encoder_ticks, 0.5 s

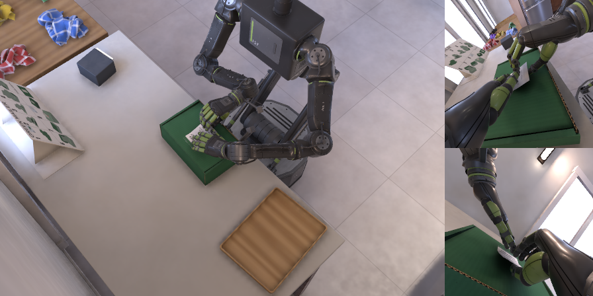R joints 34 2 -74 113 -48 -98 65, 452 53 901, 70 -8 -71, 70 -7 71, 13, tips 15 32 124, 21 61 125, 5 61 125, -13 61 121, -28 64 109. L joints 60 42 -55 86 101 -77 -42, 488 144 869, -14 -10 -99, -18 98 -8, 29, tips 55 -104 75, 27 -143 97, 4 -153 102, -17 -142 102, -40 -123 85. Torso joints 356. Base. Camera 1139 808 2506, -36 -35 -87, -72 70 1
2431,2070,1207,3330,1501,934,2782,13,15,32,124,21,61,125,5,61,125,-13,61,121,-28,64,109,2732,2522,1427,3027,3195,1174,1569,29,55,-104,75,27,-143,97,4,-153,102,-17,-142,102,-40,-123,85,356,0,0,2048

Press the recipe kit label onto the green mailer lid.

2431,2069,1206,3332,1500,932,2780,14,15,32,124,21,61,125,5,61,125,-13,61,121,-28,64,109,2775,2490,1400,2992,3165,1119,1543,29,56,-104,75,26,-143,97,4,-153,101,-17,-145,98,-40,-123,85,356,0,0,2048
